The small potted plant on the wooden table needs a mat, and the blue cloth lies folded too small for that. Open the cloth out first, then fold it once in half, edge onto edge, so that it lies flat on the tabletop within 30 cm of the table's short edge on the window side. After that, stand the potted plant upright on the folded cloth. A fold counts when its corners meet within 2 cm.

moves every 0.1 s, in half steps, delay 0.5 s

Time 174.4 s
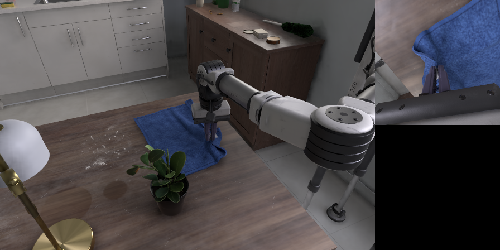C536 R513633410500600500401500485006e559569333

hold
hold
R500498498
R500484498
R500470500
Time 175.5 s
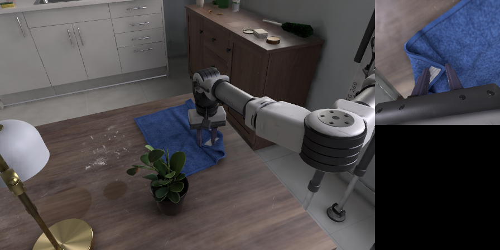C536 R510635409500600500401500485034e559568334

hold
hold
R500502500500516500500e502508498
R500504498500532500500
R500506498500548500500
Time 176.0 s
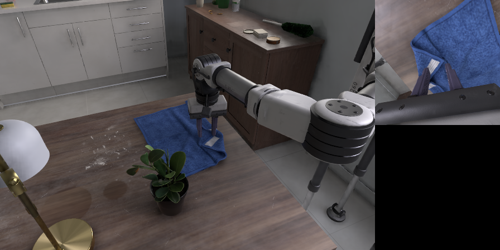C536 R510626409500600500401500485034e559565334

R500508498500562500500
R500510498500574500500
R500510498502582500500
R500510498502586500500
R498510498500584500500
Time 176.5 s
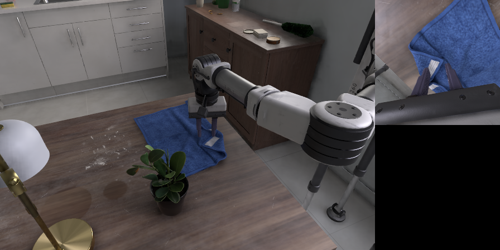C536 R510627409500600500400500506034e559566334

R498510498500582502500
R500510500500578500500
R500510500500566500500
R500510500500552500500
R500518498500532500500
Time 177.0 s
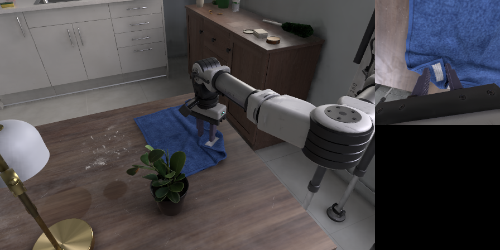C536 R510630409500600500430500571034e559568333

R500526500500516500500
R500532500
R500530500500502500466
R500520500500500500500
hold
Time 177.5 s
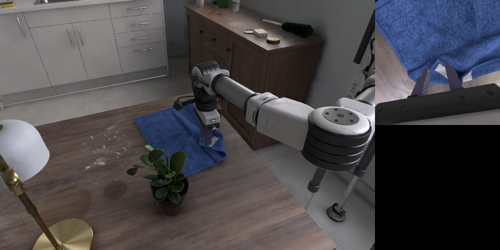C536 R510634408500600500477500597034e559569333

hold
hold
hold
R502498500
R506482501500502500500
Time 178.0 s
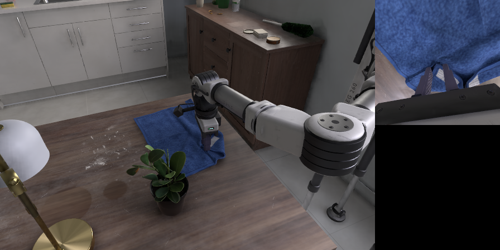C536 R510639409500600500479500598010e559572334

R512466500500504500500
R512462500500504500500
R512468500500504500500e505492493
R506480501
hold
hold
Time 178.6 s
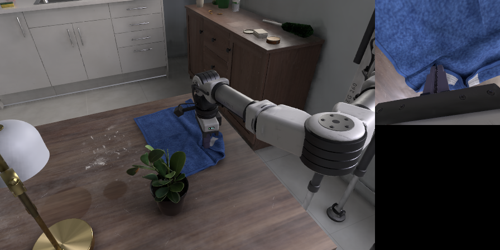C536 R511636409500600500480500598003e560570333

hold
hold
R518486501500508500500
R537472501500516500500
R555460500500524500500
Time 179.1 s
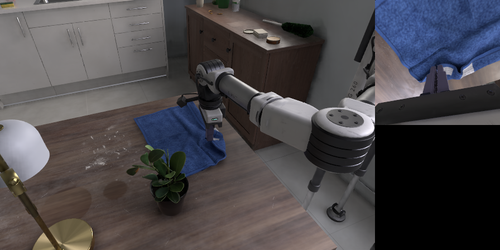C536 R513631409500600500482500598003e560569332

R563462501500530500500
R565482498500532500500
R562504497500534500500
R558526495502534498500
R552540495502532498500
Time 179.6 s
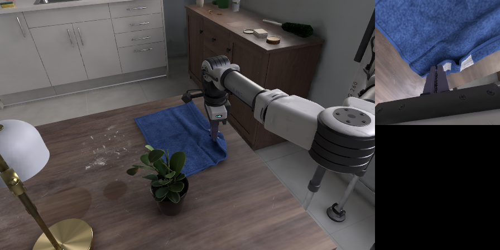C536 R519626409500600500492500600003e563566330

R544544494500526500500
R536542496500518500500
R526538495500514500500
R518534497500510500500
R510520498500506500500
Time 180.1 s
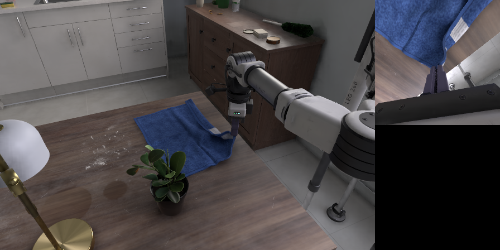C536 R535628408500600500522500598002e569567324

R504506499
R500500500
hold
R500500500500500500538
hold
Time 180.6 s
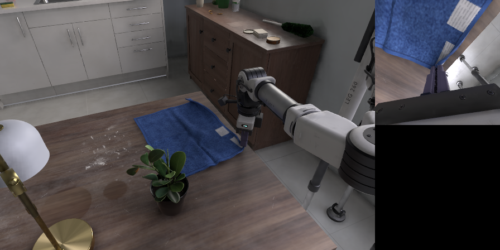C536 R542637407500600500533500594002e571571322

hold
hold
hold
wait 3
R500496500
R498474500
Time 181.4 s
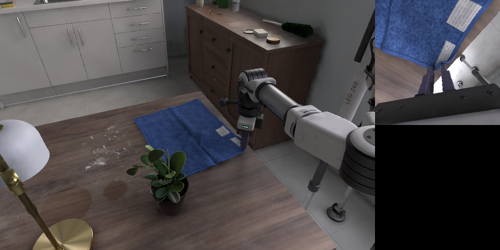C536 R542637407500600500533500594038e572571322

R494452501500500500494e496482501
R468444514
R435452532
R409470545
R394484552
R388492555500498500500
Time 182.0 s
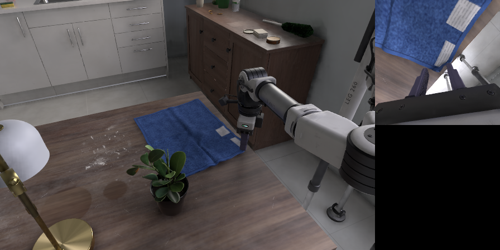C536 R541633407500600500533500594040e572569322

R386494557
R386498555
R386500555501498504500
R384502556501498508500
R382506556503498514500
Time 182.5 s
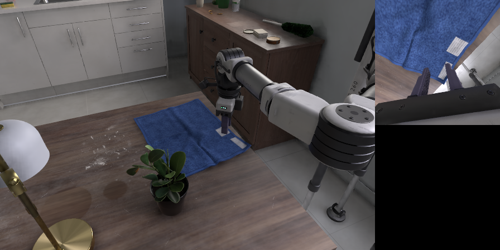C536 R521624417501600500533500594034e556565337

R380510556506498519500
R380512556506500521500
R380514556506500521500
R382516556506498521500
R390516553506498521500
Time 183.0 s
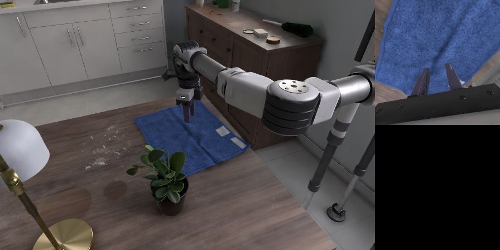C536 R490623432499600501532499595034e543565360

R401514547506498519500
R423512534505500515500
R443508525502500512500
R468504512
hold
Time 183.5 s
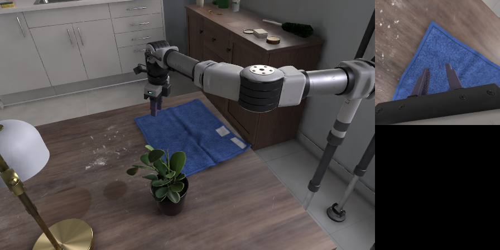C536 R460626447482598506530499595034e536569385

R498502498501500504500
hold
hold
R496520503500500502500
R494538503501500504500
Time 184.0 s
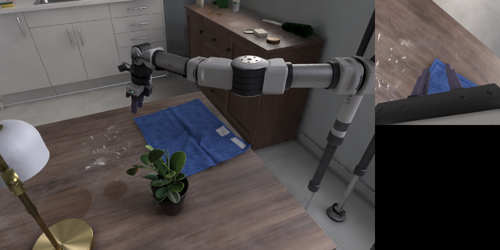C536 R444628454473596509530500595034e536570400

R494544503501500506500
R496538503
R498532500
R500530502
R500518500
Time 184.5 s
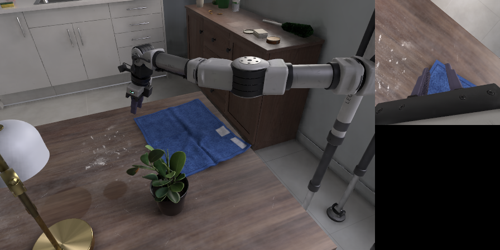C536 R444631454471595509530500595034e536573398

hold
R500508500500500500490
R500508500500500500490
R500508500500500500490
R500508500500500498490
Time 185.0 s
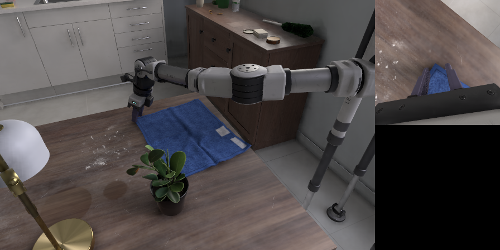C536 R443639454469595510530500595034e536576399

R500508500500500498490
R500508500500500500490
R500508500500500500493
hold
R500508500500500500495
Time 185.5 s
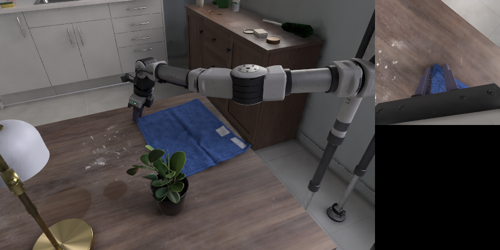C536 R443639454469594510530500595019e536576399

hold
hold
hold
R490504502503500504500
R472496505506500511500
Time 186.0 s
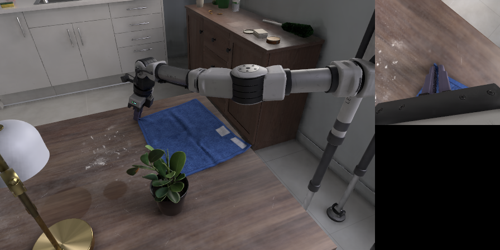C536 R443639454469594510530500595004e536576398

R461486507507498517500
R463478511507494517500
R482460513510488508500
R508440519511478496500
R526434522510472486500
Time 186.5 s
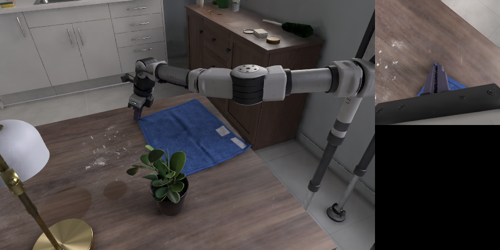C536 R442639455467594511530500595003e536576398

R537446522507470482500
R540464521505468481500
R543474523505466481500
R545478524505466481500
R545476524503466481500
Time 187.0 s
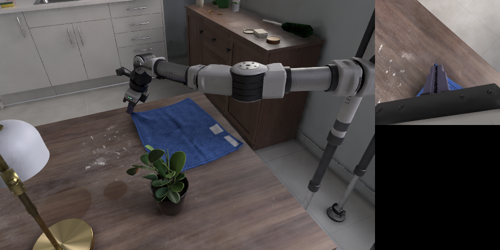C536 R438629458460591514519493598003e536571400

R545478524503468481500
R547482524503468481500
R547484522505466481500
R547486526505466481500e502502522
R545492524503466483500e503504516
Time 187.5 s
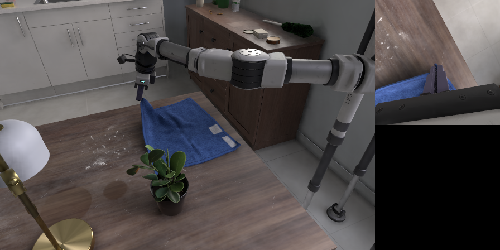C536 R449620464472596508487488598003e537566404

R544500520502464487500
R544502520500464490500
R544510520498462490500
R545514522498462490500
R544516520499462492500
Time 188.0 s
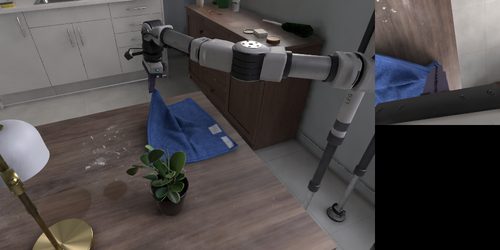C536 R461615471487599505457489589003e537565409

R544518520499464492500
R546520520498464490500
R546526520499464492500
R546532520499464496500
R544536516500468498500
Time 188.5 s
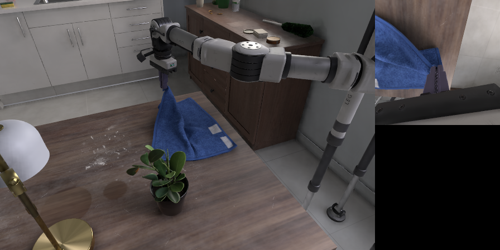C536 R473617476494600502429495570003e537565409

R537534514500474498500
R526524509500482500500
R511512506
R502502502502498500500
hold
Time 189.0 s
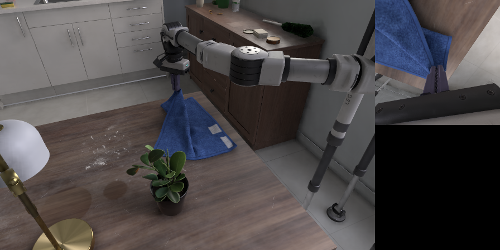C536 R485624482500600500410500543003e537569407

hold
hold
R514510510
R528520517
R532524521
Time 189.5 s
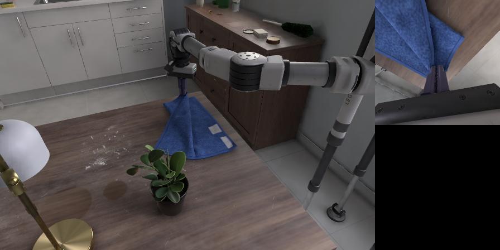C536 R490629483500600500406500534003e537571406

R528524517
R523524516
R517522513
R510512508
hold
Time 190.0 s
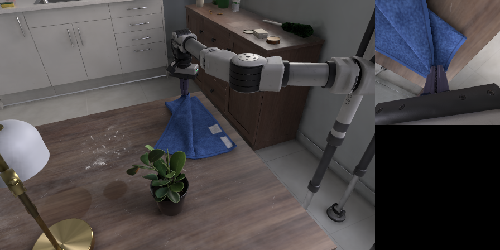C536 R493631486500600500406500534003e537572407

hold
hold
R500502498500500500537
hold
R500500500
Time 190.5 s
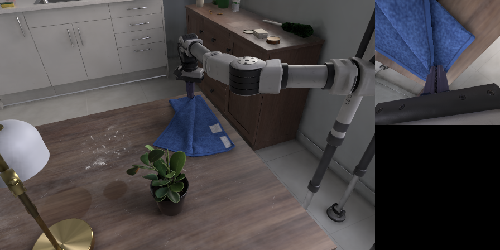C536 R498636489500600500406500534003e537575408

hold
hold
hold
hold
hold
R500486500
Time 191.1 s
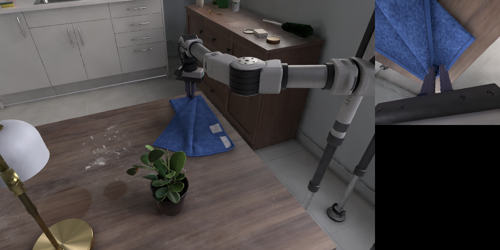C536 R498636489500600500406500534025e537575407

R500462500
R492444481500506500494
R478444449500516500500
R463458417500528500500
R455476396500536500500
R451488387500538498500
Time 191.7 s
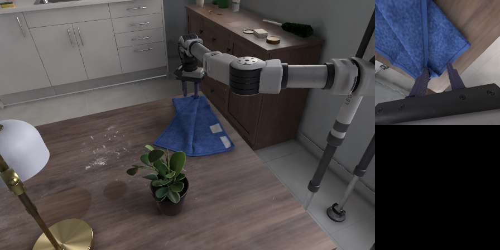C536 R498632489500600500406500534040e537573407

R450494383500540498500
R450500383500540500500
R453504385500540500500e509510427
R453510385500540500500
R451516385500540500500
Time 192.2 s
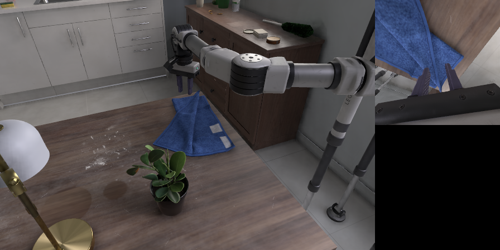C536 R490623470500600501415499553034e536568390

R451520389498538500500
R457518398498536500500
R464516415500530500500
R474512436500522500500
R483508460500514500500
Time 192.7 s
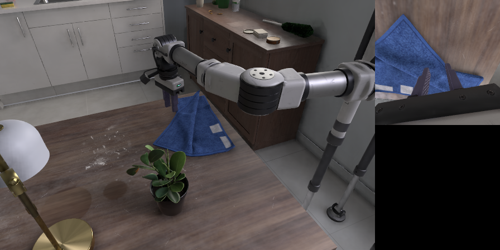C536 R477624439500600501440499580034e539570371

hold
hold
hold
R500500500
R500504500
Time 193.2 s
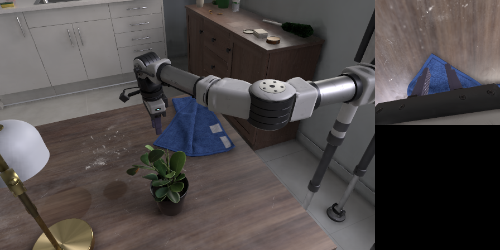C536 R468628417500600500464500593034e541571364

R502520502
R505538503
R505544503
R502540502
R500534502
R500530500
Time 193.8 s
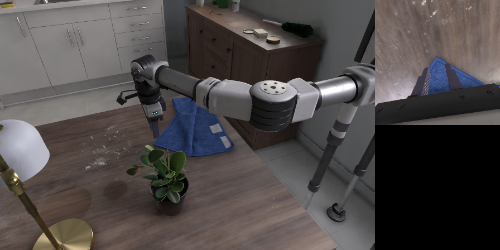C536 R467629416500600500465500594034e541572364

R500518500
hold
R500508500500500500490
R500508500500500500490
R500508500500500500490
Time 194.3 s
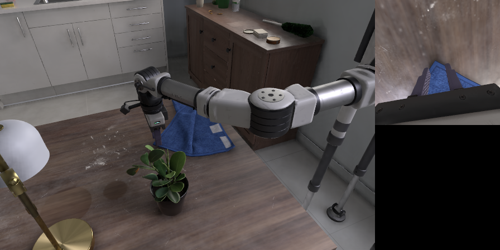C536 R468639417500600500465500594034e541577364

hold
R500508500500500500490
R500508500500500500490
R500508500500500500491
R500508500500500500493
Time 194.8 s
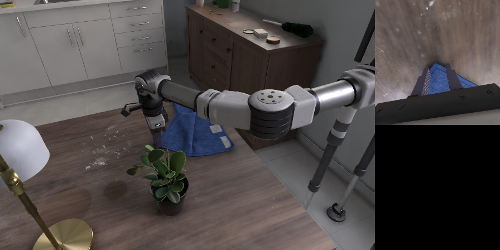C536 R468640417500600500465500594027e541577364

hold
hold
hold
hold
hold
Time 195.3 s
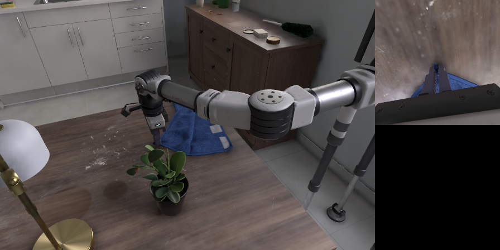C536 R468640417500600501465500594006e541577364

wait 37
R504494499498502500500
R511472496500506500500
R521448494500512500500
R531432492500514500500
R543432490500520500500
R554438484500530500500
R568444482500536500500
R576450480500538500500e530484444
R578458482500538498500
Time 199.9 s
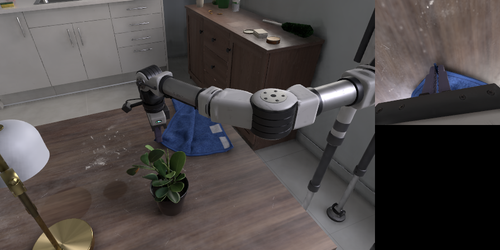C536 R471633416500600500471500596006e543572359

R580472483502536498500
R576488484502536498500
R573506487500538498500
R570522491500538498500
R568532494500538500500
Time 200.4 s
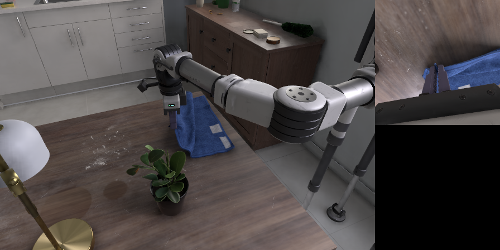C536 R488618412499600500499500600006e551566345

R562538493500532500500
R550540495500524498500
R540540499500516498495
R533538500500512500500
R522528500
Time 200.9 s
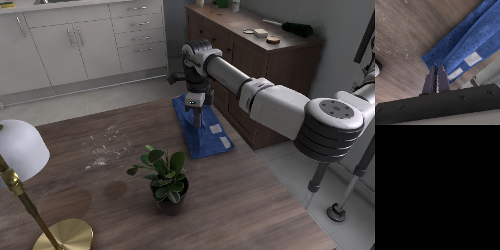C536 R509619408499600500536500593006e559568333

R510512500502502498500
hold
R500500500
hold
hold
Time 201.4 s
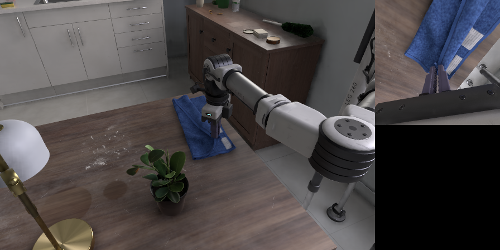C536 R519629408499600500549500587004e563573329

hold
R506512499500502500500
R512522500
R514526499
R512522500
R508514501e504512497
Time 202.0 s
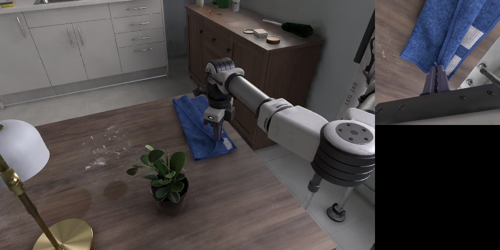C536 R519629408500600500549499587004e564573329

Re502510500
hold
hold
R500500500500500500520
R500500500
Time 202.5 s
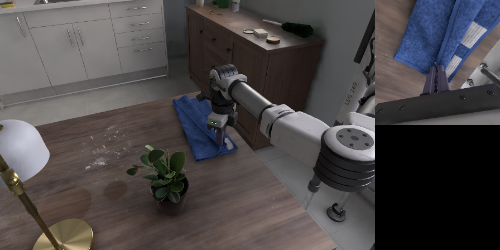C536 R522635408500600500550499587004e565576328

hold
hold
hold
hold
R500496500
R500474500
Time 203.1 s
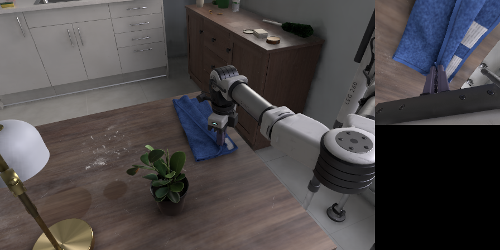C536 R522635408500600500549499587008e565577328

R498450502500500500510
R488436523498498500500
R476438549498494500500
R465460576500492500500
R458484591500492500500
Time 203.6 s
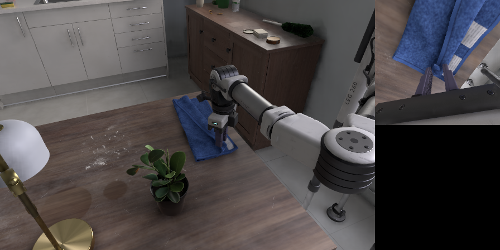C536 R522633408500600500549499587024e565576328

R453498600500492500500
R454502602500490500500
R453502600500490502500e449506597
R453504600500490502500e457506597
R453508600500492500500
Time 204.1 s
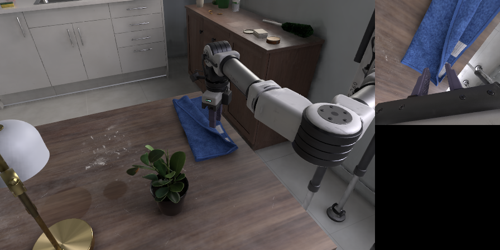C536 R514620425500600500544500590034e553568341

R454510602500492500500
R453512600500492502500
R453514598500492502500
R454516594500492502500
R457516589500492502500
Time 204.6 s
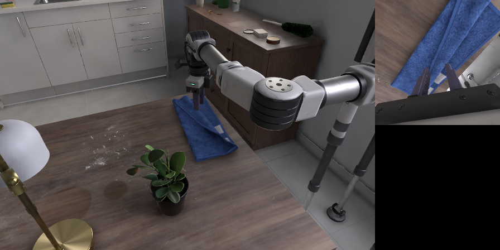C536 R502621451501600500537500593034e540568367

R466512571
R476508549500496502500
R486506523
R495504507
hold
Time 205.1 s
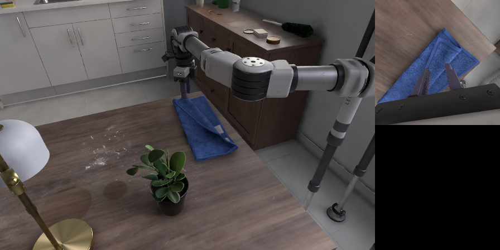C536 R490624476501600500530500596034e536569397

R500500500
R498502498
R489520494
R479538487
R479546487
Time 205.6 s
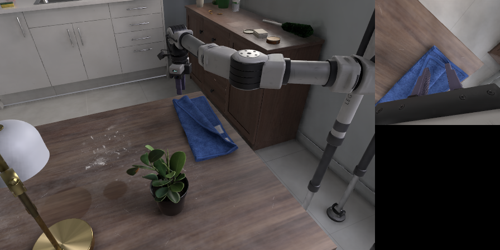C536 R488625481500600500528500596034e537569405

R484542491
R493538495
R498532498
R498518500
R500506500
hold
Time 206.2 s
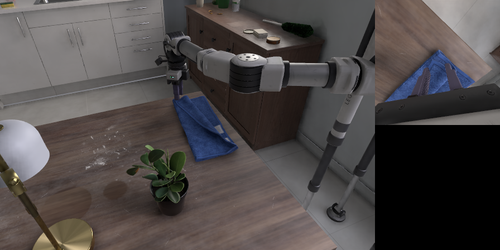C536 R484633479500600500528500596034e537573406

R500502498500500500490
R500502500500500500490
R500500500500500500490
hold
hold
